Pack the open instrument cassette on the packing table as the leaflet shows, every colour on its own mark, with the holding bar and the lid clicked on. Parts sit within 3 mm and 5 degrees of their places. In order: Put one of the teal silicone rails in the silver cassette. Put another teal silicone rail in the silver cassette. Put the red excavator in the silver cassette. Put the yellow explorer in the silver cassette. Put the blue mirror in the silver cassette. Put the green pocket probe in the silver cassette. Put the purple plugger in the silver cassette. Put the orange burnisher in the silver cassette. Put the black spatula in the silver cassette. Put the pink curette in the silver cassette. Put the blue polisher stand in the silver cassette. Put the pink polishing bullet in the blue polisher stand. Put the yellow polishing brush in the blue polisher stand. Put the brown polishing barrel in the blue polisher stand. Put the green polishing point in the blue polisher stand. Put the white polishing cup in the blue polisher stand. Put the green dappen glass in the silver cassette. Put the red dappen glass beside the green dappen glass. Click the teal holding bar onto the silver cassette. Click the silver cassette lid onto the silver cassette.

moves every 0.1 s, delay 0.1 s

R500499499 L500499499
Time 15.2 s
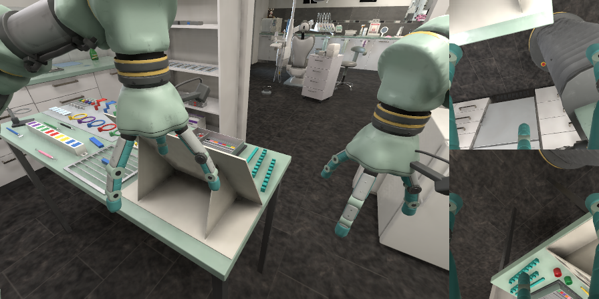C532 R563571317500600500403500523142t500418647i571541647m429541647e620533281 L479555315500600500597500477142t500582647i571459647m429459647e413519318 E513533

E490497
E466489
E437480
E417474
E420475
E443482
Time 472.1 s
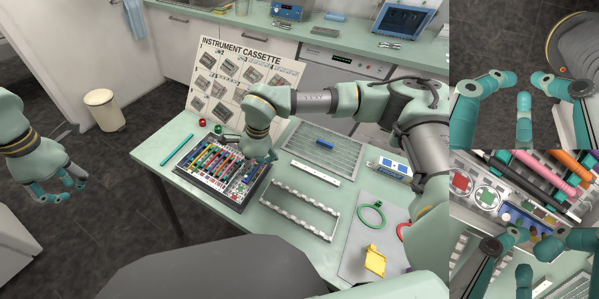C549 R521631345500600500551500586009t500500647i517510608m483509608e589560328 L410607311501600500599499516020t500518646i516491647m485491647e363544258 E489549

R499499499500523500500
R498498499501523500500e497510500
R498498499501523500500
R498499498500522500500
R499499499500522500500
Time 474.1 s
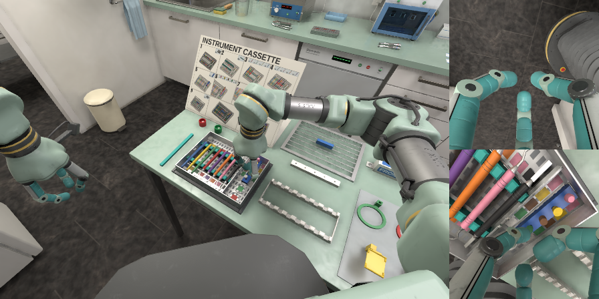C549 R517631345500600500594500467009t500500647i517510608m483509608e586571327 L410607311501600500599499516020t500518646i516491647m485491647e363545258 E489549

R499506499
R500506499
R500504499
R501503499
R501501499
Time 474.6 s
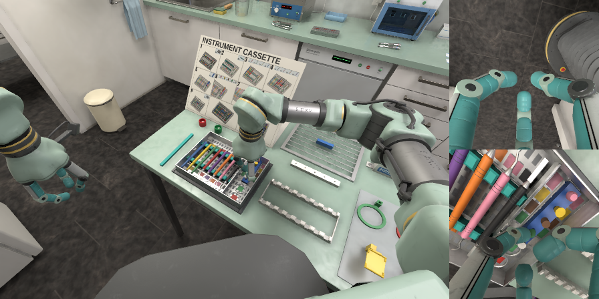C549 R517633345500600500591500460009t500500647i517510608m483509608e585574327 L410607311501600500599499516020t500518646i516491647m485491647e363545258 E489549

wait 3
R501499499
hold
hold
R502499499
hold
R503499498
hold
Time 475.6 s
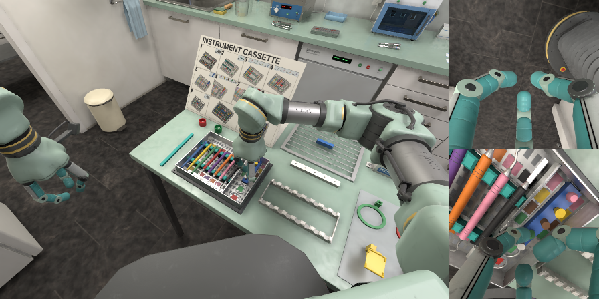C549 R517634345500600500591500460009t500500647i517510608m483509608e586574327 L410607311501600500599499516020t500518646i516491647m485491647e363545258 E489549

R503499497
R502500498
R502500498
hold
R501499498
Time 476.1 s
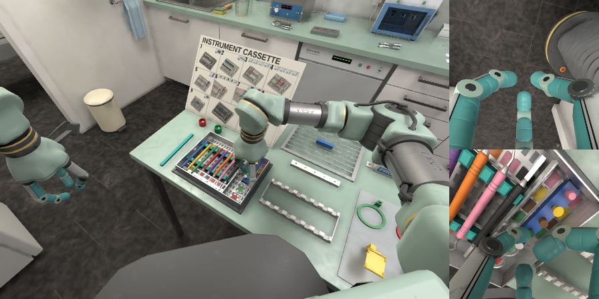C549 R518634344500600500592500460009t500500647i517510608m483509608e586574327 L410607311501600500599499516020t500518646i516491647m485491647e363545258 E489549

hold
hold
hold
hold
hold
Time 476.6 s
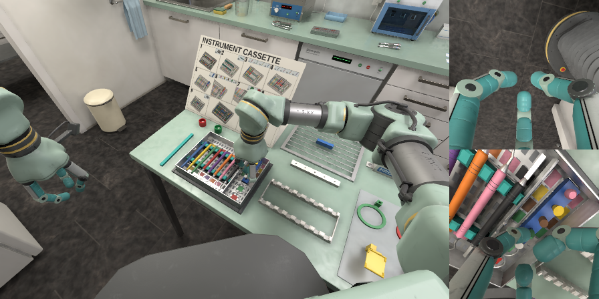C549 R518634344500600500592500460009t500500647i517510608m483509608e586574327 L410607311501600500599499516020t500518646i516491647m485491647e363545258 E489549

R500493500
R500486501
R502476500
R506470496500501500500e505487501
R517470490500506500500
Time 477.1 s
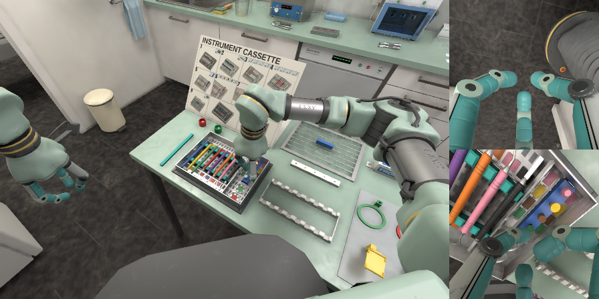C549 R518631344500600500592500460009t500500647i517510608m483509608e586572327 L410607311501600500599499516020t500518646i516491647m485491647e363545258 E489549

R528476484500510500500
R538483482500514500500
R542488482500515500500
R542490482500515500500
R540490481500515500500
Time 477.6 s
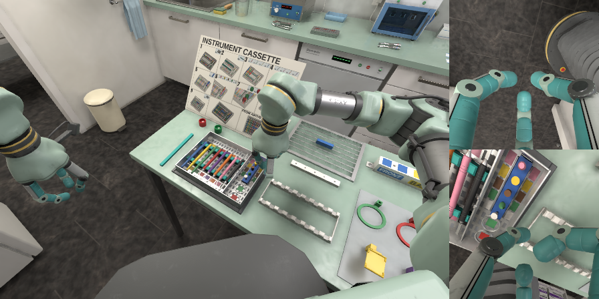C549 R531621338500600500584500445009t500500647i517510608m483509608e597568323 L410607311501600500599499516020t500518646i516491647m485491647e363545258 E489549

R540490479500515500500
R540490478500515500500
R540491478500515500500
R540492479500514500500
R541492479499514500500
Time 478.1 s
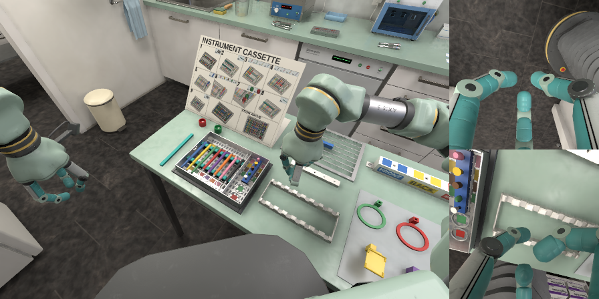C549 R548617330500600501570501428009t500500647i517510608m483509608e614566311 L410607311501600500599499516020t500518646i516491647m485491647e363545258 E489549

R542491480500514500500
R542490480500515500500
R541490481500515500500
R537491482499513500500
R531492485500511500500
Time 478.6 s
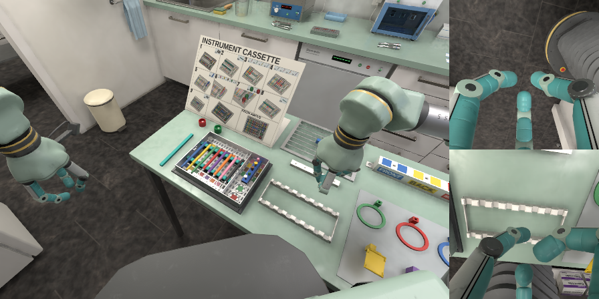C549 R565614322500600501553501415009t500500647i517510608m483509608e628562295 L410607311501600500599499516020t500518646i516491647m485491647e363545258 E489549

R523493487500508500500
R516494490500507499500
R509495494
hold
hold
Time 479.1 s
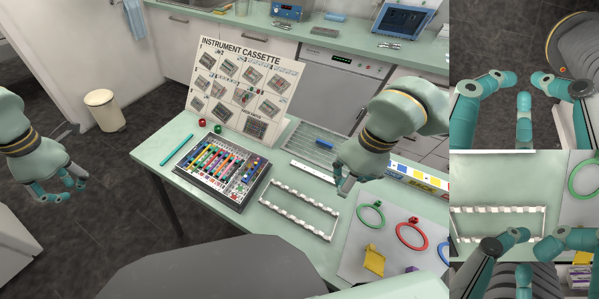C549 R573612318500600501543500410009t500500647i517510608m483509608e635558284 L410607311501600500599499516020t500518646i516491647m485491647e363545258 E489549

hold
R500499498
B503503493
B507509482
B514515468
B519521455
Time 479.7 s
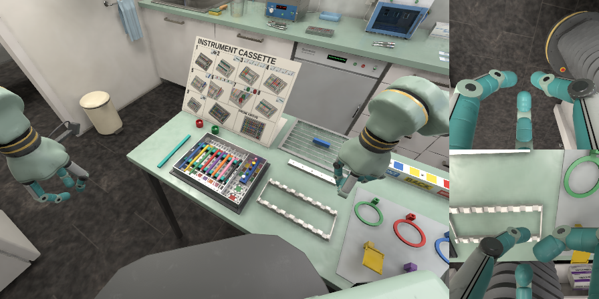C549 R574612318500600501542500409009t500500647i517510608m483509608e634558285 L410606313500600500599500515020t500518646i516491647m485491647e362545259 E489549

R496499501500500500500 B525526443
B529531433
B533534426
B535536420
B536537417
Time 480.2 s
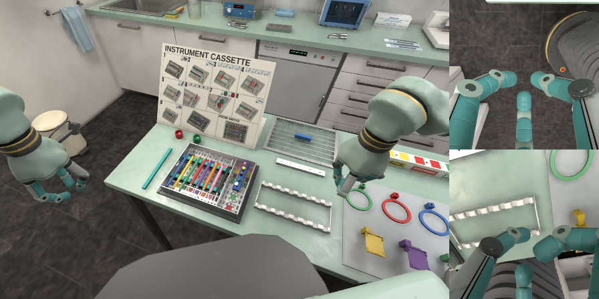C549 R574610324500600500540500409009t500500647i517510608m483509608e635556290 L410605322501600500599499513020t500518646i516491647m485491647e363543265 E489549

B536538417
B535537419
B533534424
B530531431
B526527441
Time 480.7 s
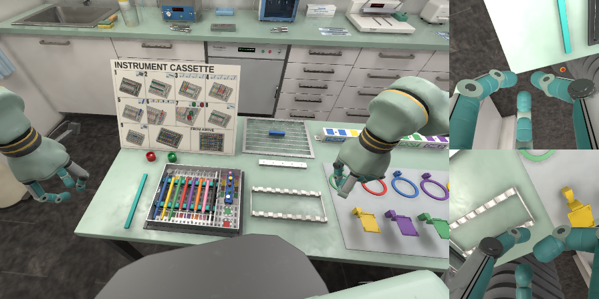C549 R575612316500600500540500408009t500500647i517510608m483509608e636558282 L411608315501600500599499513020t500518646i516491647m485491647e364545259 E489549

B521523451
B515517464
B509511478
hold
hold
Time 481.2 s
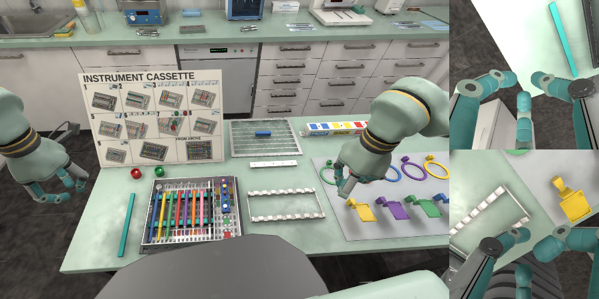C549 R579610321500600500543500410009t500500647i517510608m483509608e641556286 L415605316501600500599499515020t500518646i516491647m485491647e368542262 E489549

hold
hold
hold
hold
hold
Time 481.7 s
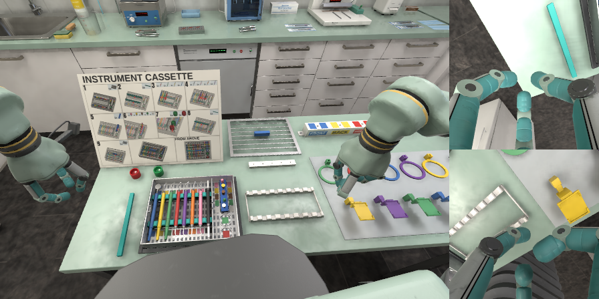C549 R572613322500600500543500410009t500500647i517510608m483509608e634559287 L409608316500600500599499515020t500518646i516491647m485491647e361545263 E489549

hold
hold
hold
hold
hold
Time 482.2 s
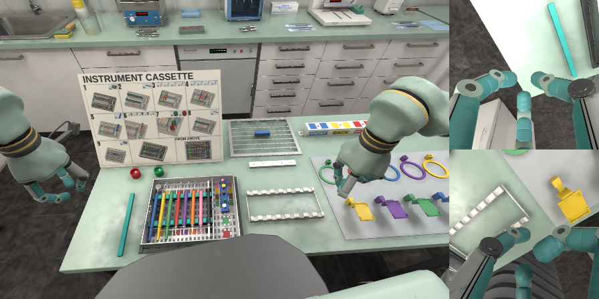C549 R573613322500600501543500410009t500500647i517510608m483509608e634559287 L409608316501600500599499515020t500518646i516491647m485491647e362545263 E489549

E503503
E520517
E542534
E557544
E550538
hold
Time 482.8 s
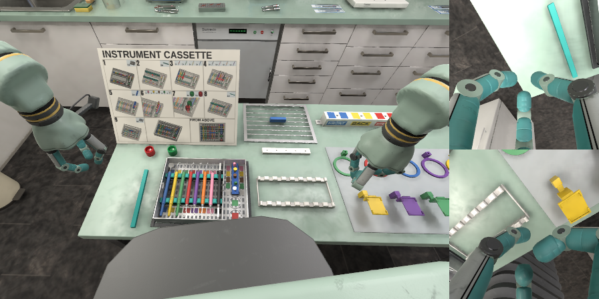C553 R586609316500600500535500406009t500500647i517510608m483509608e644555277 L422604325501600500600499507020t500518646i516491647m485491647e371541276 E494553

hold
hold
hold
hold
hold
L502499500500497500500
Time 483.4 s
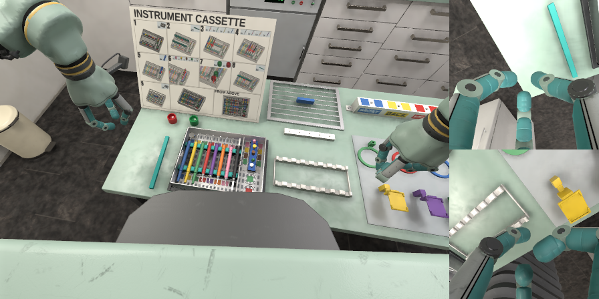C559 R591607302500600500521500402009t500500647i517510608m483509608e643553254 L430602333501600500600499492020t500518646i516491647m485491647e372539293 E502559

L504500502500494500500t500501500i501500500m499499500
L508502504500489500500
L511503505500485500500t500501500m499499500
L513504506500482500500t500501500
L514504506500480500500t500501500i501499500m499499500
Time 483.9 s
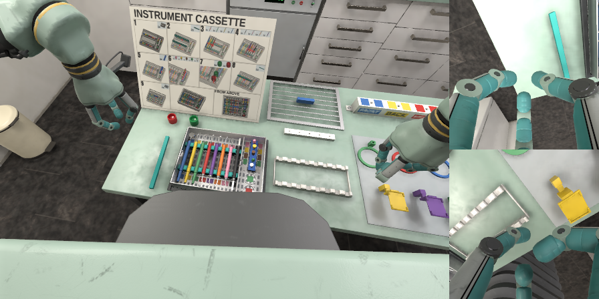C559 R591607302500600500521500402009t500500647i517510608m483509608e643553254 L433603335501600500600500506022t500519646i516491647m484490647e374540295 E502559

L514505507500479500500t500501500
L515505507500478500500t500502500i501499500m498499500
L515505508501478500500t500501500
L514504508501478500500t500501500i501499500
L514505508501478500500t500501500
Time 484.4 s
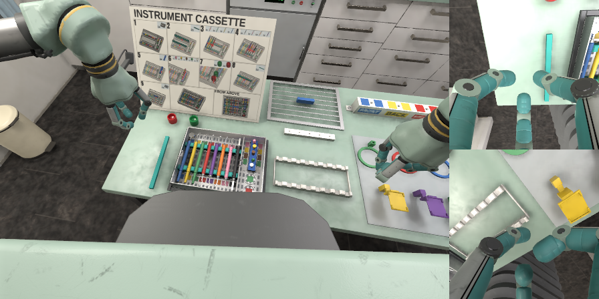C559 R591607302500600500521500402009t500500647i517510608m483509608e643553254 L439605339500600500593500536025t500521646i517490647m482489647e379542301 E502559

L514504508500478500500i502499500m499500500
L515504508500478500500t500501500
L515503509500478500500t500501500m499499500
L515503508500478500500t500501500
L515503508500478500500t500502500i501499500m499499500
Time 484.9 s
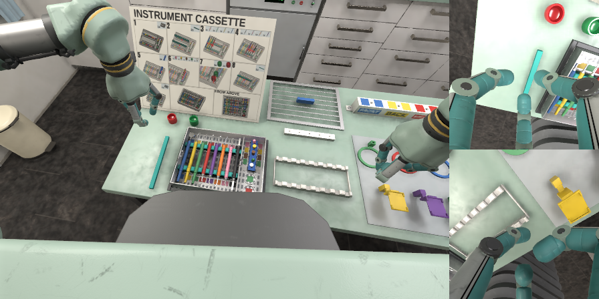C559 R591607302500600500521500402009t500500647i517510608m483509608e643553254 L445607342500600500579500562028t500522646i519489647m481489647e384545306 E502559

L514504508500478500500
L514504508500478500500i501499500m498499500
L514504507501478500500
L515503507501478500500t500501500i501500500
L515503507501478500500
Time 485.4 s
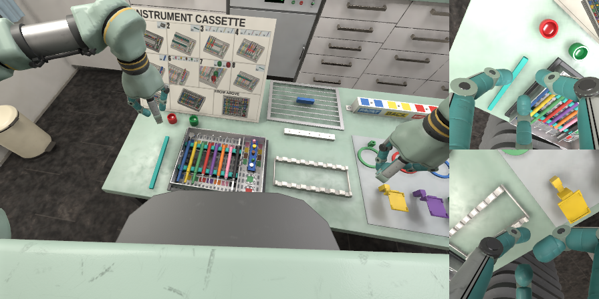C559 R591607302500600500521500402009t500500647i517510608m483509608e643553254 L452609346500600500552500585032t500524646i520488647m479488647e390549311 E502559

L515504508500478500500t500502500i502499500m499500500
L514504509500478500500t500501500
L514504509500478500500t500501500
L514505508500479500500
L515506507500479499500
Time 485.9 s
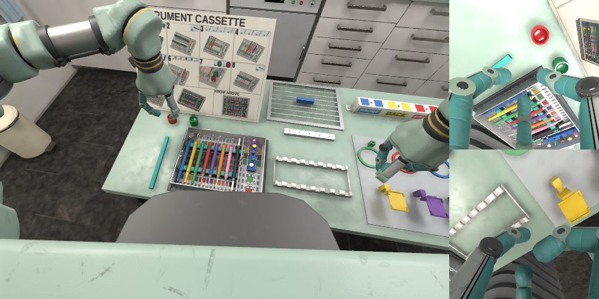C559 R591607302500600500521500402009t500500647i517510608m483509608e643553254 L458611350500600500525500597035t500525646i522487647m478488647e396552315 E502559

L517508508501478499500
L518511509501478500500
L520513511501478500500
L520513511500478500500
L520513512500478500500
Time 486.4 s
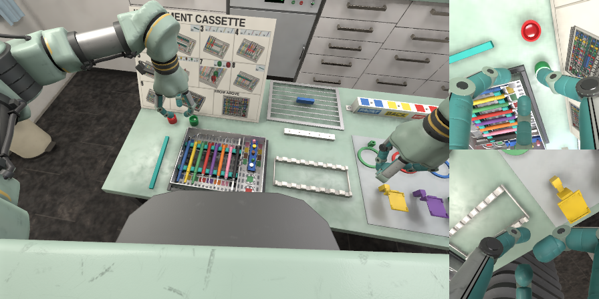C559 R591607302500600500521500402009t500500647i517510608m483509608e643553254 L466616355500600500490500599035t500526647i522487647m478488647e404557319 E502559

L519514512500479500500
L515517510501484500500
L511518506501490500500
L505518503
L502515500
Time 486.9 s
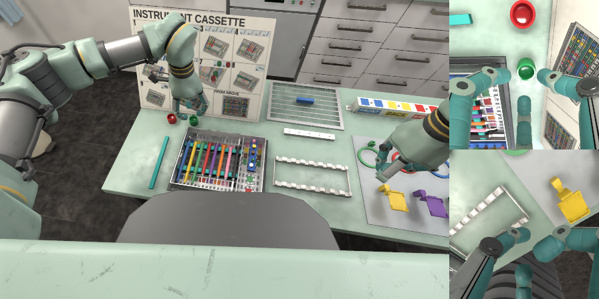C559 R591607302500600500521500402009t500500647i517510608m483509608e643553254 L473623359499600500466500594035t500526647i522487647m478488647e412563322 E502559

hold
L499504498500500499500
L499500499
hold
hold
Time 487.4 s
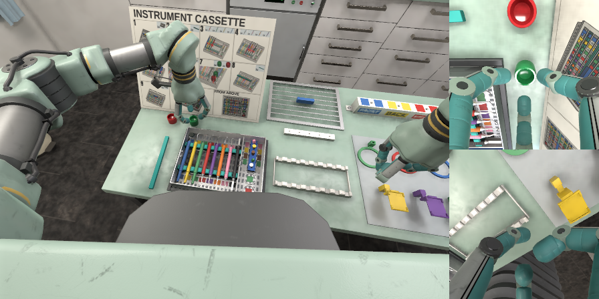C559 R591607302500600500521500402009t500500647i517510608m483509608e643553254 L473627359500600500465500594035t500526647i522487647m478488647e413566322 E502559

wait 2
L499500499
L499501499
L499503500
L499504500
L499505500
L499505500
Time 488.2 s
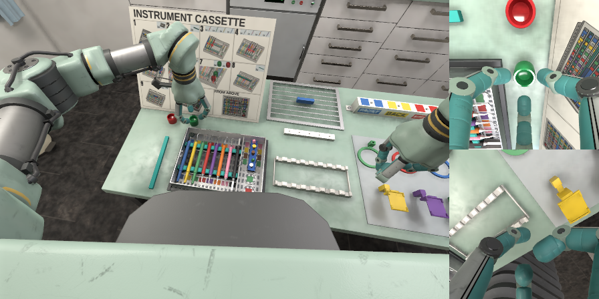C559 R591607302500600500521500402009t500500647i517510608m483509608e643553254 L474627359500600500465500594035t500526647i522487647m478488647e414566322 E502559

L499506500
L499506500
L500506499
L500504499
L500503499
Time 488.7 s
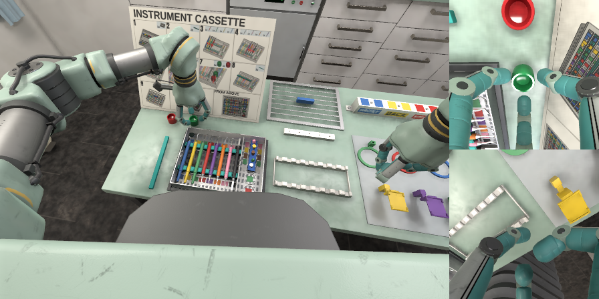C559 R591607302500600500521500402009t500500647i517510608m483509608e643553254 L474630360500600500465500594035t500526647i522487647m478488647e414568322 E502559

L499502499
hold
hold
hold
Lt500496500i496503500m505502500
Lt500495500i495503500m505503500
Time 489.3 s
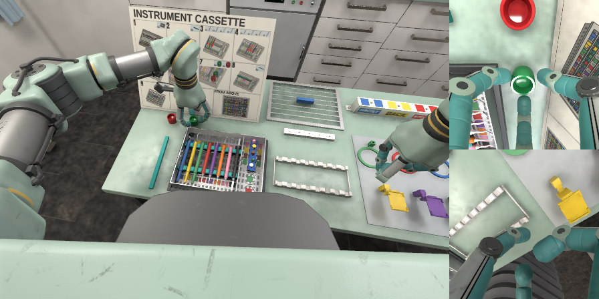C559 R591607302500600500521500402009t500500647i517510608m483509608e643553254 L474632360500600500465500594035t500526647i522487647m478488647e414569322 E502559

Lt500495500i495503500m505503500
Lt500495500i495503499m505503499
Lt500499500i497502499m503502499
Lt500496498i493504497m507504497
hold
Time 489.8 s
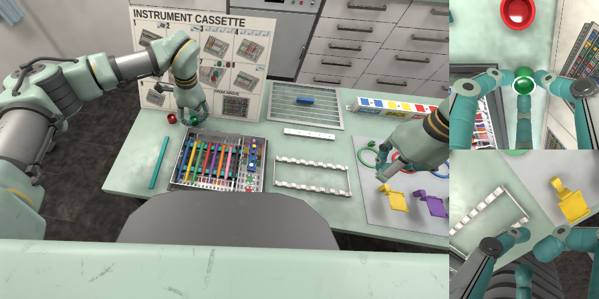C559 R591607302500600500521500402009t500500647i517510608m483509608e643553254 L474632360500600500466500594026t500521647i518490647m483490647e414569322 E502559

hold
Lm506503497
hold
hold
hold
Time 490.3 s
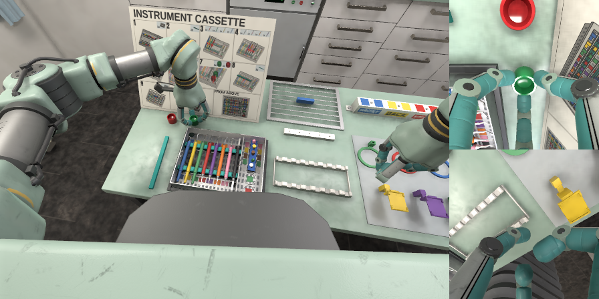C559 R591607302500600500521500402009t500500647i517510608m483509608e643553254 L474632360500600500465500594024t500521647i518490647m483490647e414569322 E502559

L499494499
L499488499
L500479498500499500500
L502473495
L506471489500497500500
L510472483500495500500
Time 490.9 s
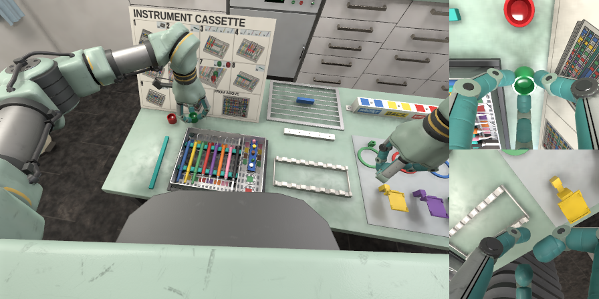C559 R591607302500600500521500402009t500500647i517510608m483509608e643553254 L474627360500600500465500594024t500521647i518490647m483490647e414566322 E502559

L515480476500493500500
L520487473500492500500
L523494470500492500500
L524498469499492500500
L524499469499492500500
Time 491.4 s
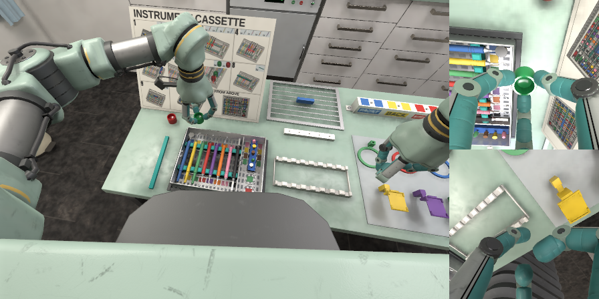C559 R591607302500600500521500402009t500500647i517510608m483509608e643553254 L481619351500600501456499590024t500521647i518490647m483490647e416563324 E502559

L524499470499492500500
L524499470500492500500i494504497m505504498
L524500470500491499500
L523500469500491499500
L523499469500491500500e521514502
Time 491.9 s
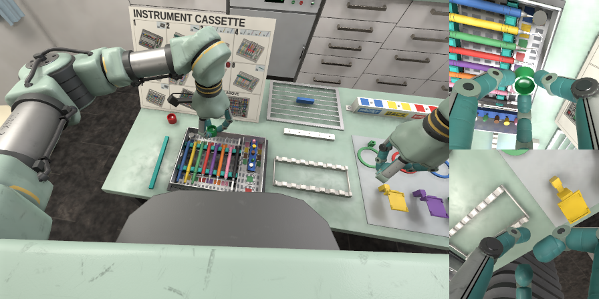C559 R591607302500600500521500402009t500500647i517510608m483509608e643553254 L491619338500600500446500584024t500521647i518490647m483491647e423566325 E502559

L524499469500492500500
L525500470500492500500e527508503
L525499471500492500500e527501504
L525498470500492500500
L525498469500492500500e529500502
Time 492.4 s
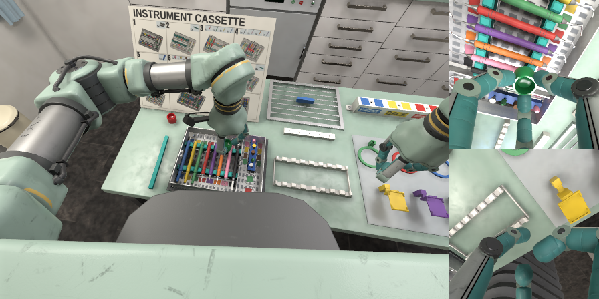C559 R591606302500600500521500402009t500500647i517510608m483509608e642552254 L501619327500600500437500577024t500521647i518490647m483491647e433570326 E502559

L525498469500492499500e529498502
L524499470500491500500
L522503471500492500500
L518508476500493500500e524508498
L514513482499495499500e517507498
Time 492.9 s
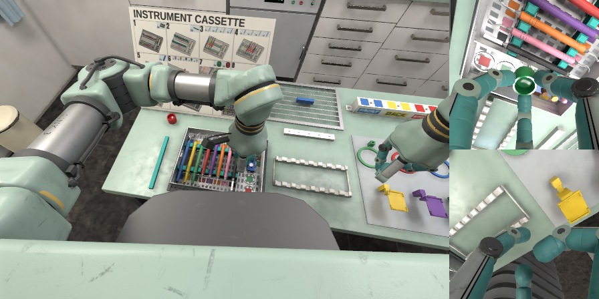C559 R591607302500600500521500402009t500500647i517510608m483509608e642553254 L513620313500600501427499568024t500521647i517490647m483491647e445570327 E502559

L509514487500496499500t500495498i496504498m505503498
L506512490
hold
L501502496
hold
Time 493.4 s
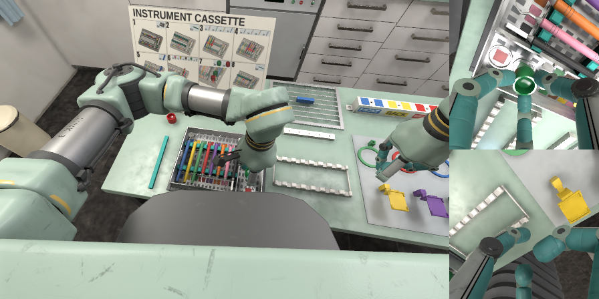C559 R590606302500600500521500402009t500500647i517510608m483509608e642553255 L517624308500600500423500564025t500521647i518491647m483491647e450573326 E502559

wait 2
L499500499
L499501500
L500502500
L500502500
L500502499
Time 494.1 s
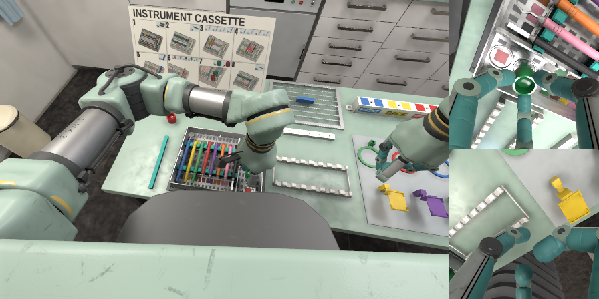C559 R591606302500600500521500402009t500500647i517510608m483509608e642553255 L518625308500600500423500564025t500521647i518491647m483491647e450573326 E502559

L500503499
L499504499
L499504499
L499504499
L499504499
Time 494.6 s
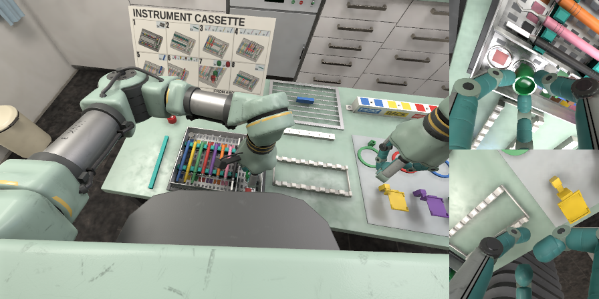C559 R591606302500600500521500402009t500500647i517510608m483509608e642553255 L518627308500600500423500564025t500521647i518491647m483491647e450574326 E502559

L499504499e501499500
L499504498
L499504499e500495501
L499498499e501502499
L499497499
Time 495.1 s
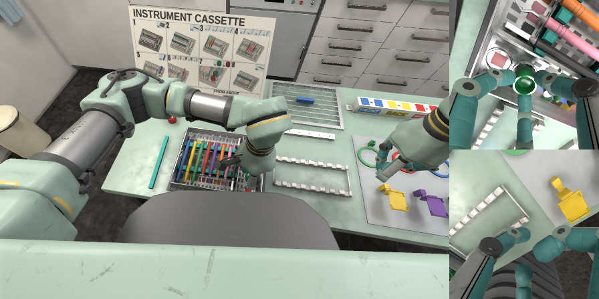C559 R590606302500600500521500402009t500500647i517510608m483509608e642553255 L518629308500600501423500564024t500522647i518491647m484492647e450575325 E502559

Li495502498m504502498
hold
hold
hold
hold
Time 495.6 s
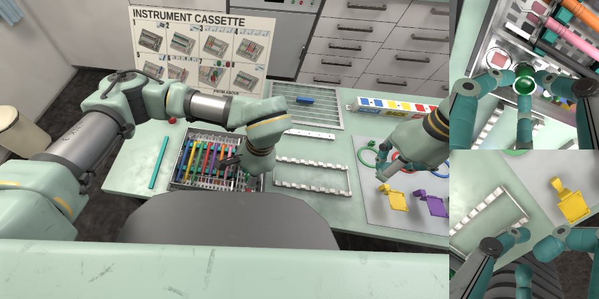C559 R590606302500600500521500402009t500500647i517510608m483509608e642553254 L518629308500600500423500564025t500521646i518491647m483491647e450575325 E502559

L499498498t500496498i496502498m503502498
Lt500499500i499501500m501501500
Lt500501500i501500500m499500500
L500498499t500502500i502499500m498499500
Lt500503500i502499500
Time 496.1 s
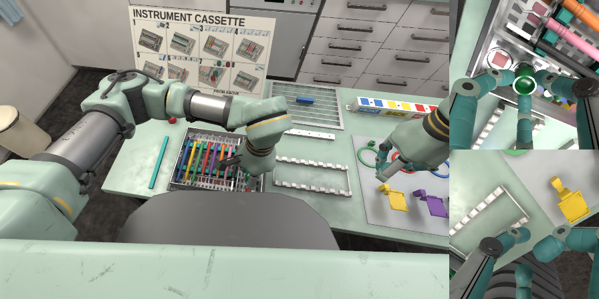C559 R591606302500600500521500402009t500500647i517510608m483509608e642553255 L518629308500600500423500564026t500522647i519490647m482491647e450575325 E502559

hold
Lt500501500m498498500
L499497499t500499500
L498495499m498498501
L499493499m498498501
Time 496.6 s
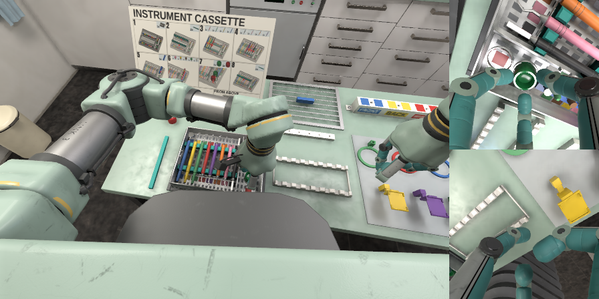C559 R591606302500600500521500402009t500500647i517510608m483509608e642553255 L518628308500600500423500564030t500524647i520489647m481490646e450575325 E502559

L499493499i501499500m498499501
Lm499499500
hold
hold
L499492500
L498485501
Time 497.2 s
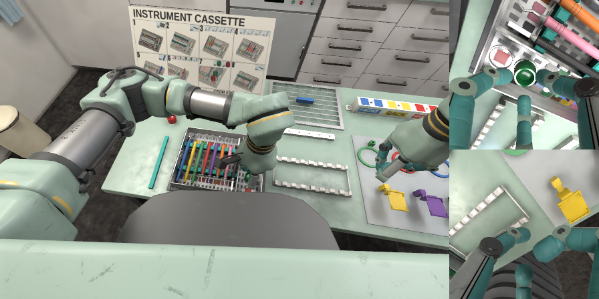C559 R591606302500600500521500402009t500500647i517510608m483509608e642553255 L518626308500600500423500564032t500524647i521488647m479488647e450574326 E502559

L492481506
L484482512t500501500
L473489520500501500500
L467494525
L462499528
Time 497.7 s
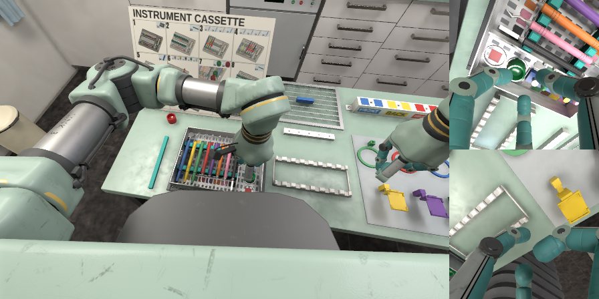C560 R595606300500600500522500403009t500500647i517510608m483509608e647552253 L518620309500600501422500563032t500524647i521488647m479488647e450568324 E502559

L462499530500501500500m499500500
L463499531500502501500
L463498531
L463499530500502500500
L462499530t500501500i501499500m499499500
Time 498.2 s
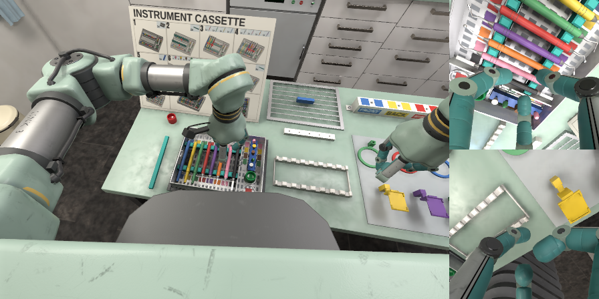C559 R591606302500600500521500402009t500500647i517510608m483509608e643553254 L500621323500600500424500566033t500525647i521488647m479488647e429566326 E502559

L462498530500502500500
L461497530
L462497530
L463497530500501500500
L464498530500502500500
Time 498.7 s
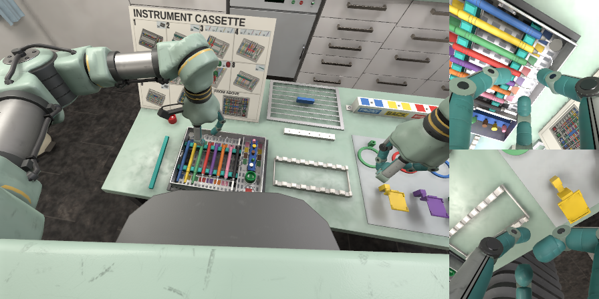C559 R591606302500600500521500402009t500500647i517510608m483509608e643553254 L483620337500600500426500567035t500526647i522487647m478487647e414562323 E502559

L464498531
L464498530
L465498529501501500500t500501500
L464500529501502500500
L464502529
